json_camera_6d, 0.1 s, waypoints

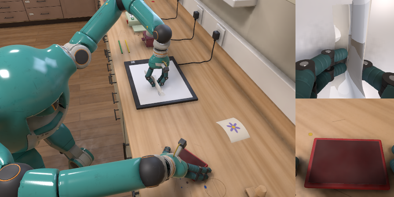R 124 203 741, 51 13 85, 76 39 -51, 126, tips 0 -75 146, 12 74 147, -12 74 147. L 39 -68 1027, -8 77 63, -95 13 -28, 0, tips 0 13 145, 12 -4 146, -12 -4 146. Camera 660, 1 -75 -66
{"right": {"position": [0.124, 0.203, 0.741], "rotation": [0.400, -0.911, -0.097, 0.764, 0.390, -0.515], "gripper": 0.126, "thumb": [0.000, -0.075, 0.146], "index": [0.012, 0.074, 0.147], "middle": [-0.012, 0.074, 0.147]}, "left": {"position": [0.039, -0.068, 1.027], "rotation": [0.296, 0.625, -0.722, -0.952, 0.131, -0.277], "gripper": 0.000, "thumb": [0.000, 0.013, 0.145], "index": [0.012, -0.004, 0.146], "middle": [-0.012, -0.004, 0.146]}}

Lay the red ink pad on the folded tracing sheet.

{"right": {"position": [0.124, 0.204, 0.742], "rotation": [0.397, -0.914, -0.086, 0.758, 0.380, -0.530], "gripper": 0.124, "thumb": [0.000, -0.068, 0.146], "index": [0.012, 0.067, 0.147], "middle": [-0.012, 0.067, 0.147]}, "left": {"position": [0.027, -0.065, 1.026], "rotation": [0.297, 0.628, -0.719, -0.952, 0.135, -0.274], "gripper": 0.002, "thumb": [0.000, 0.016, 0.146], "index": [0.012, -0.008, 0.147], "middle": [-0.012, -0.008, 0.147]}}
